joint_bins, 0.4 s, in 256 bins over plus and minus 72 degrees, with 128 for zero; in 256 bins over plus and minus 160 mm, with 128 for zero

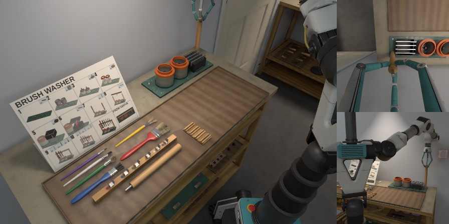R joints -21 126 -39 55 -21 71 110, 381 -779 251, 0 1 -100, 96 27 1, 20, tips 0 -16 199, 15 4 199, -11 13 199. Torso joints 383. Base. Camera 532 499 851, 0 -70 -72, -100 -2 2

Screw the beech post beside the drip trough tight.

125 133 119 132 141 124 180 6 128 128 128 128 129 128 128 127 128 128 128 128 128
